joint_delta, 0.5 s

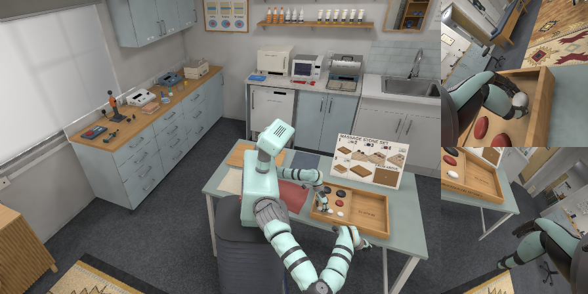R joints 44 74 -43 128 75 -75 66, 454 -214 189, 0 0 -100, 94 35 0, 62, tips 13 4 106, 18 77 106, 3 80 105. L joints 11 32 -16 116 78 -90 -1, 397 180 43, 0 0 -100, -51 86 0, 30, tips 13 -16 104, 18 -59 106, 3 -59 105. Torso joints 291. Base. Camera -28 -966 1296, -11 81 -57, 99 9 -6

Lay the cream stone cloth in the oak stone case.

R520442472508507509415501t500496499i500500498m500497500 L514517501521521482534534t500516500i500481500m500481500 B500500500
